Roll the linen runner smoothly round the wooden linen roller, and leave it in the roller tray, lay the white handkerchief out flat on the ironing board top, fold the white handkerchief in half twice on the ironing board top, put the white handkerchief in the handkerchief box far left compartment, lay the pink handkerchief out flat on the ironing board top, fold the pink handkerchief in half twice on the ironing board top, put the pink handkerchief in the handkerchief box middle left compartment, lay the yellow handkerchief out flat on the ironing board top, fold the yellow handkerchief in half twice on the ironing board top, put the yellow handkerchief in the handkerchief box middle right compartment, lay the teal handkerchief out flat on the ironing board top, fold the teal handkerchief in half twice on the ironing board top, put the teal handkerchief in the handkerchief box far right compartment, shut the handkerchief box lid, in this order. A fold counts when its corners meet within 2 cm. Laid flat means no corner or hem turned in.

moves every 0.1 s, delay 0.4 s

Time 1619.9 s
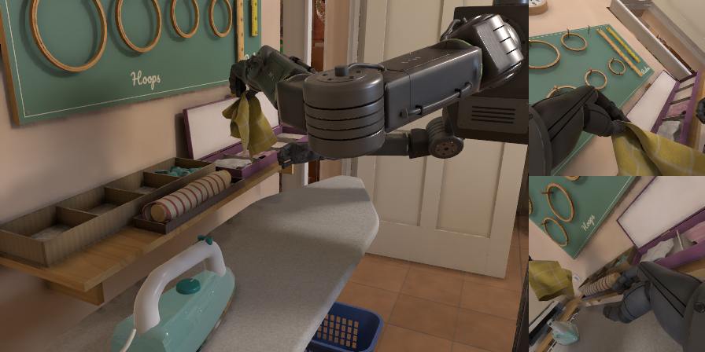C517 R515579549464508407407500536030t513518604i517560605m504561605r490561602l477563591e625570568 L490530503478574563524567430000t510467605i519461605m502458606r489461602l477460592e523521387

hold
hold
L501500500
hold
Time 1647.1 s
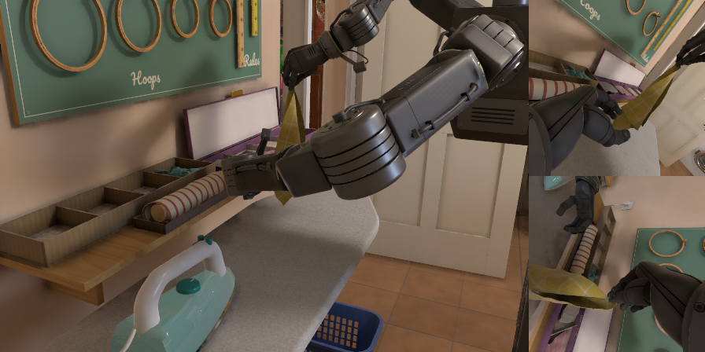C517 R515528526465571561413499451000t512539605i518542605m505540606r490538602l476540592e588463568 L504567492572524565567501426027t513480605i517441605m503440605r489440602l477438591e527537389

R512496497500498500500 L506511520507508491500e504532532
R511497498500498500500 L507511519506508491500e505529532
R508498499500498500500 L506508514e504521524
L504505508502503496500e503512515
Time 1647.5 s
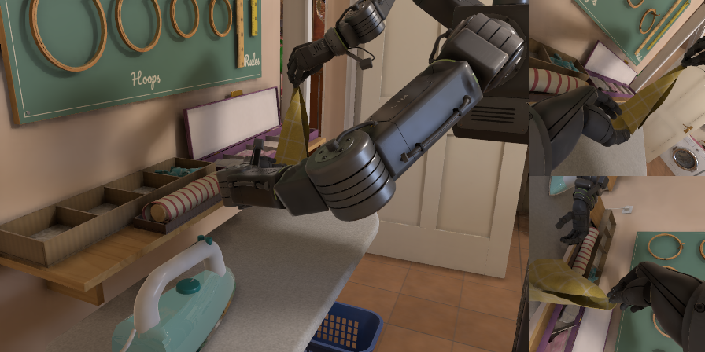C517 R517527525464571561414500449000t512539605i518542605m505540606r490538602l476540592e589462568 L505569497578514560561500421027t513480605i517441605m503441605r489441602l477439591e528545396

Le501505506
hold
hold
hold
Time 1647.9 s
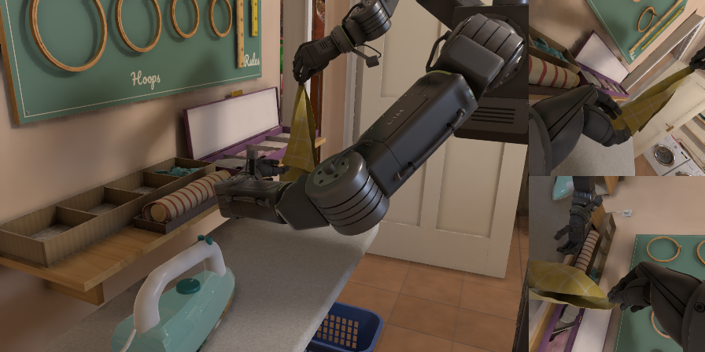C517 R520525524462571560415500447000t512539605i518542605m505540606r490538602l476540592e591461569 L507572503584502554554500416026t513480605i517441605m503441605r489441602l477439591e529554405

hold
hold
hold
hold
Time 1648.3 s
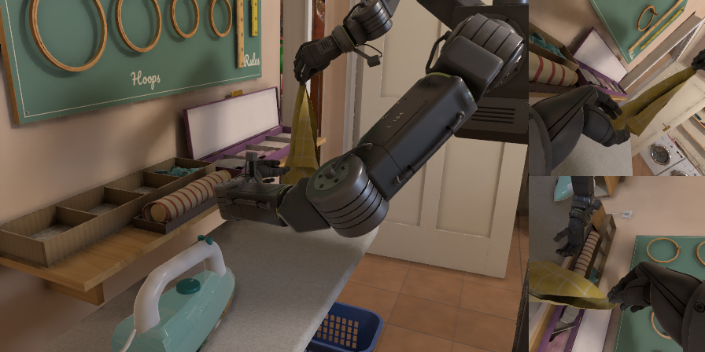C517 R521525524462571560416500446000t512539605i518542605m505540606r490538602l476540592e592461569 L507572504585500553553499415026t513480605i517441605m503441605r489441602l477439591e529555406

hold
hold
hold
hold
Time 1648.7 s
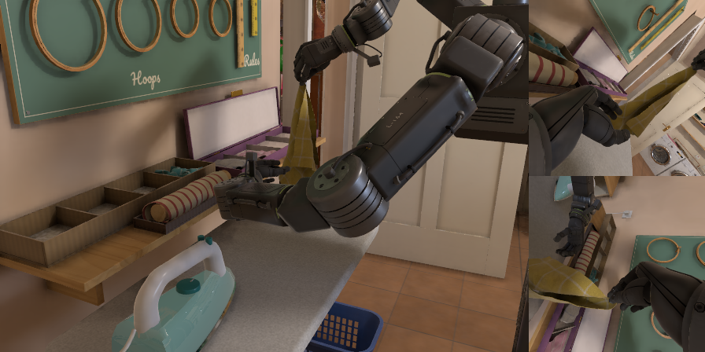C517 R521525524462571560416500446000t512539605i518542605m505540606r490538602l476540592e592461569 L507572504585500553553499415026t513480605i517441605m503441605r489441602l477439591e529555406

hold
hold
hold
hold
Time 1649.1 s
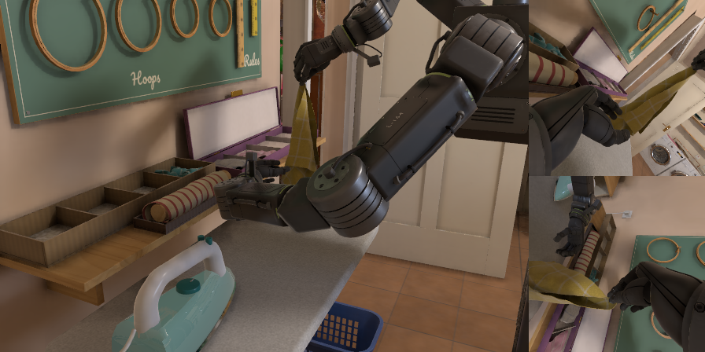C517 R521525524462571560416500446000t512539605i518542605m505540606r490538602l476540592e592461569 L507572504585500553553499415026t513480605i517441605m503441605r489441602l477439591e529555406

hold
hold
hold
hold
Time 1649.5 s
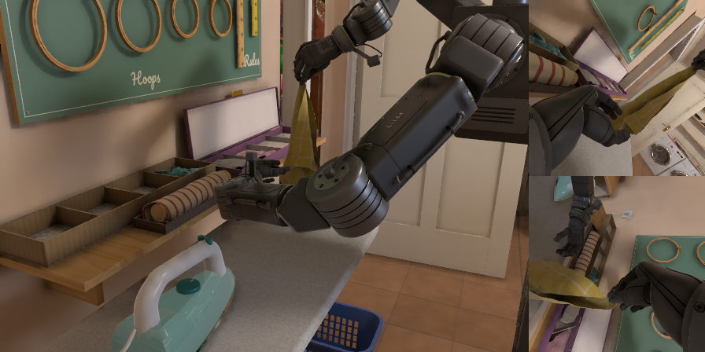C517 R521525524462571560416500446000t512539605i518542605m505540606r490538602l476540592e592461569 L507572504585500553553499415026t513480605i517441605m503441605r489441602l477439591e529555406

hold
hold
L505500506501501500500
L508500511e504509508
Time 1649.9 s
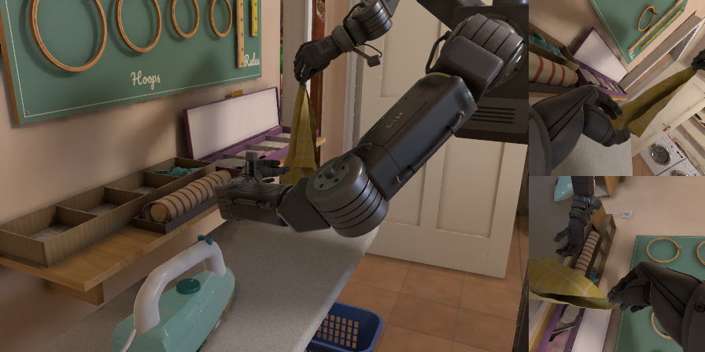C517 R521525524462571560416500446000t512539605i518542605m505540606r490538602l476540592e592461569 L507572504585500553553499415026t513480605i517441605m503441605r489441602l477439591e529555406

L511499515501502500500e505512511
L512499515500502500500e506512511
L513499514500502500500e505510510
L513499512500502500500e505508508
L513499511
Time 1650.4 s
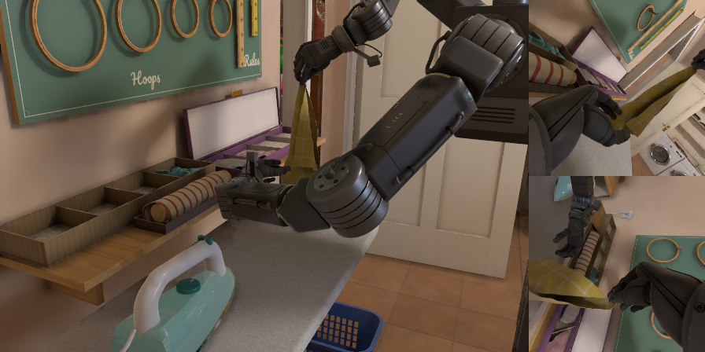C517 R521525524462571560416500446000t512539605i518542605m505540606r490538602l476540592e592461569 L508572505585500553553500415026t513480605i517441605m503441605r489441602l477439591e529556407

L513499510
L513499509
L513499509
L513500507
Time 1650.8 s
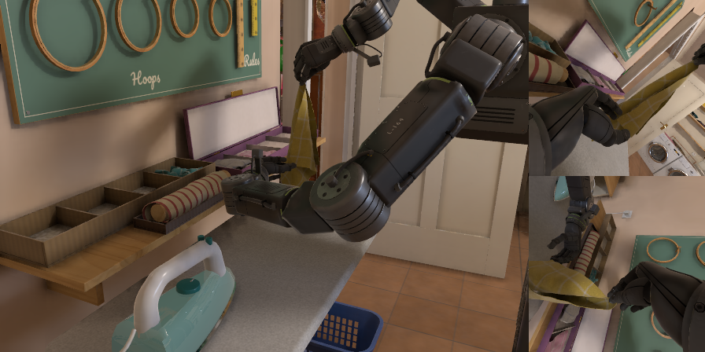C517 R521525524462571560416500446000t512539605i518542605m505540606r490538602l476540592e592461569 L512572510586500551551500414026t513480605i517441605m503441605r489441602l477439591e531559411

L512500505
L509501503
hold
hold
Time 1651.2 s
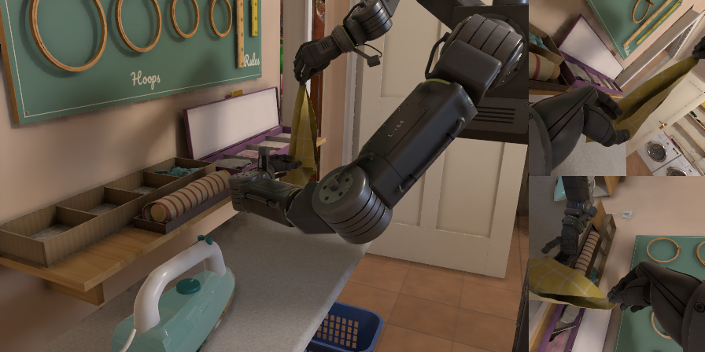C517 R521525524462571560416500446000t512539605i518542605m505540606r490538602l476540592e592461569 L515571513586500550550500414026t513480605i517441605m503441605r489441602l477439591e532560411

hold
hold
Lt500498500i500502500m500502500r500502500l500502500
Li500501500m500501500r500504500l500505500
